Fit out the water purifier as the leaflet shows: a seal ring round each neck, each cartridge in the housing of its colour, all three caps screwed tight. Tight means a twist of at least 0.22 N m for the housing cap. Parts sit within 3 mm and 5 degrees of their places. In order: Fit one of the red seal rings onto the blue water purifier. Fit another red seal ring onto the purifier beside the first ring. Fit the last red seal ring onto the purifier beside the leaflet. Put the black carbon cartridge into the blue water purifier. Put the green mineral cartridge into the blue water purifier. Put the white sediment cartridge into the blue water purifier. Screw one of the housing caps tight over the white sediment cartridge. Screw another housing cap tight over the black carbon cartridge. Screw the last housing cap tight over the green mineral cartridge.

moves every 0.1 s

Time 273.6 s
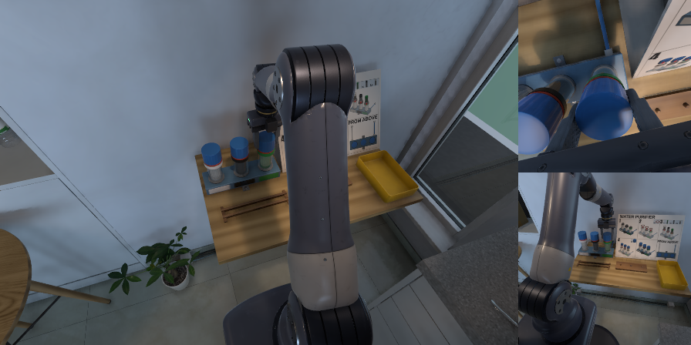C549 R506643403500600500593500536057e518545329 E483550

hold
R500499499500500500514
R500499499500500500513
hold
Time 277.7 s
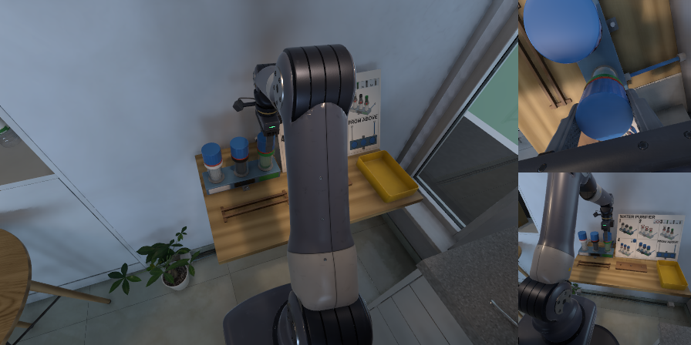C549 R506643403500600500483500599057e518545329 E483550

R501500499500530500500
R501500500500527500500
R501500500500523500500
R501500500500519500500
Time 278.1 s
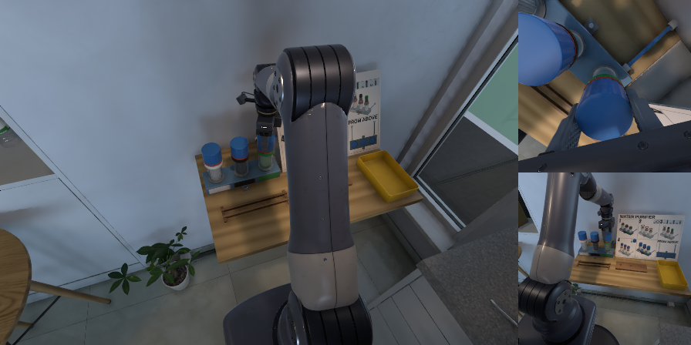C549 R506643403500600500522500598057e518545329 E483550

R500500500500516500500
R500500500500514500500
R500500500500512500500
R500500500500511500500
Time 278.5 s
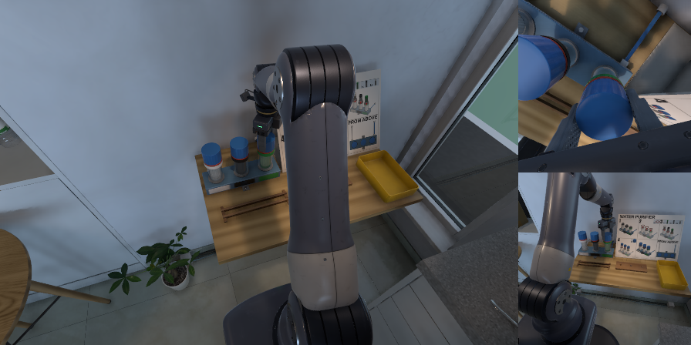C549 R506643403500600500540500592057e518545329 E483550

R500500500500511500500
R501499500500511500500
R501499500500510500500
R501499500500510500500
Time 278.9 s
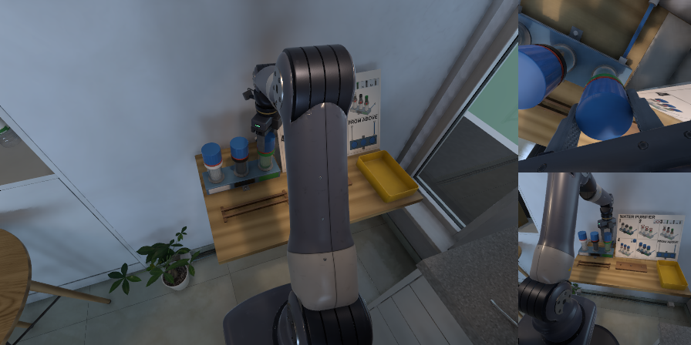C549 R506643403500600500550500587058e518546329 E483550

hold
hold
R500499500500503500518
hold
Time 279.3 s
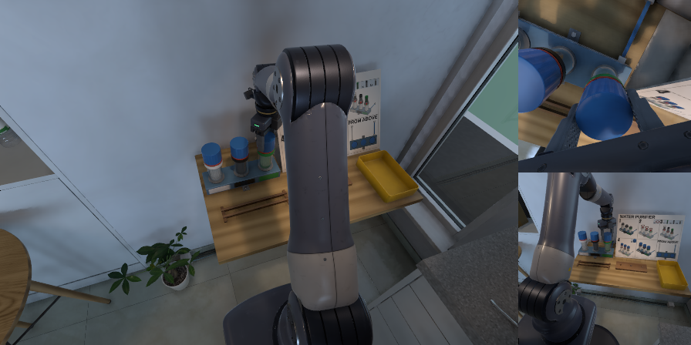C549 R506643403500600500554500584063e518545329 E483550

hold
hold
hold
hold
R501492499
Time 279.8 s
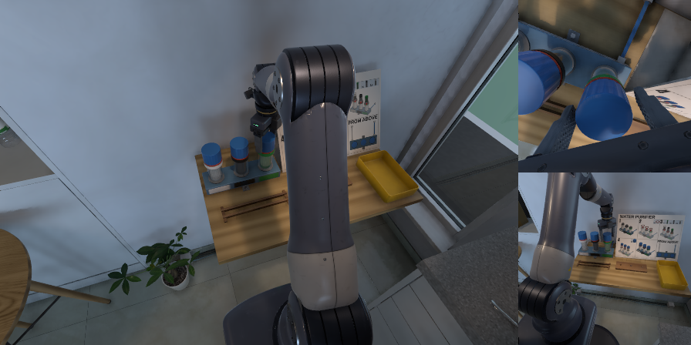C549 R506643403500600500555500583076e518546329 E483550

R501482499
R500472499
R501465499
R502459498
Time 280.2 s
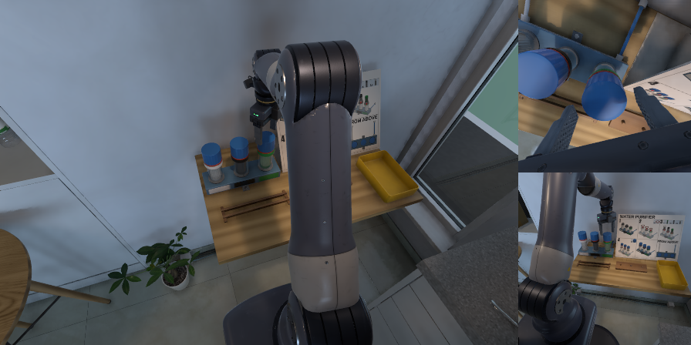C549 R506634403500600500556500583076e518543325 E483550

R506457495
R513459489
R521465482
R528476475
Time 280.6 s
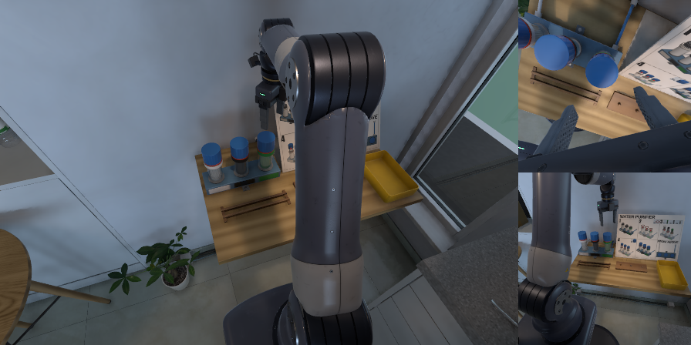C549 R511615399500600500555500583076e521537317 E483550

R532486471
R534491469
R534493470500500500500
R531494473
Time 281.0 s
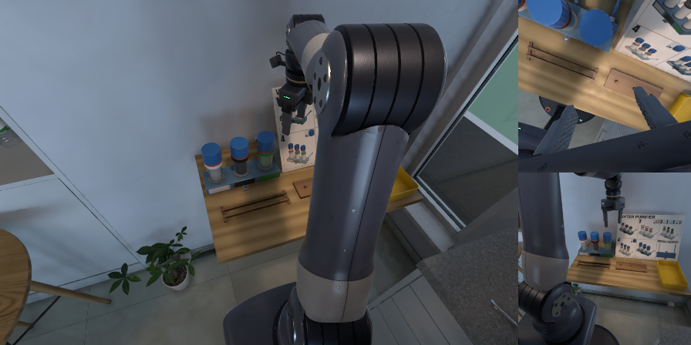C549 R526610386499600500556500583076e527530304 E483550

R526494478
R519496484
R513498488
R507499493
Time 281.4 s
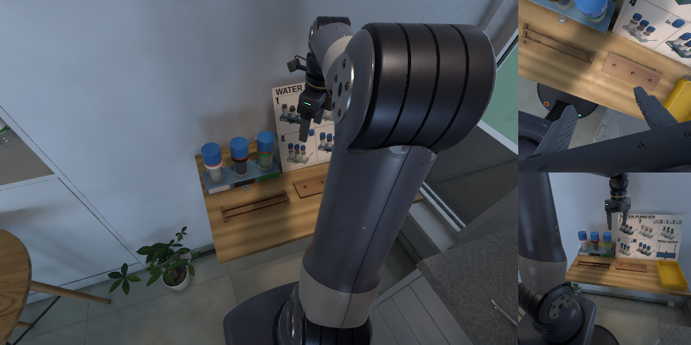C549 R534608378499600500556500583076e529528297 E483550

hold
hold
hold
hold
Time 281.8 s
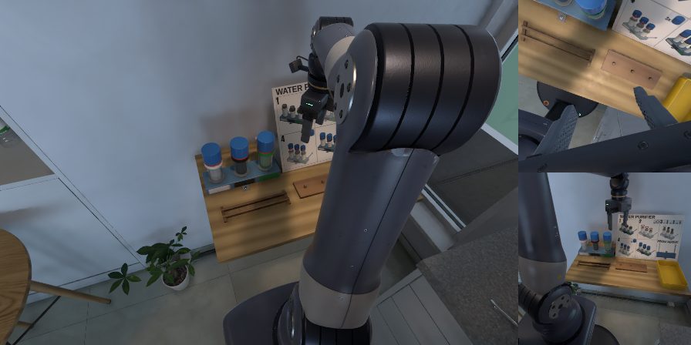C549 R535608378500600500556500583076e529528296 E483550

hold
R500500500
hold
R500500500
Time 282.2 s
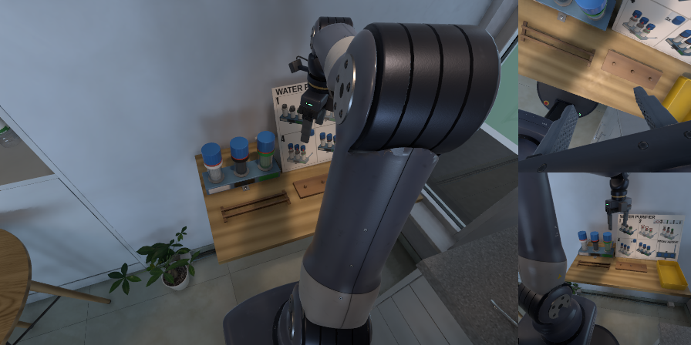C549 R535608378500600500556500583076e529528297 E483550

hold
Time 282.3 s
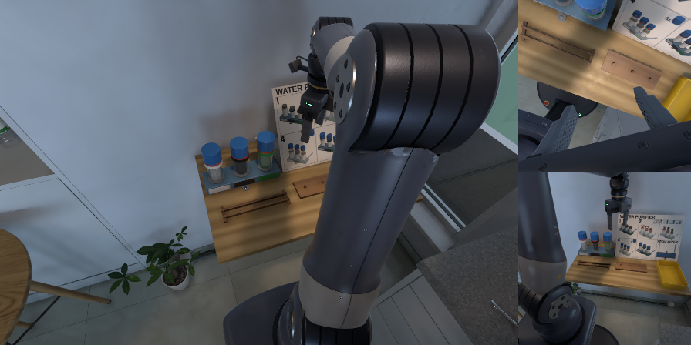C549 R535608378500600500556500583076e529528297 E483550

hold
hold
hold
hold
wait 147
done
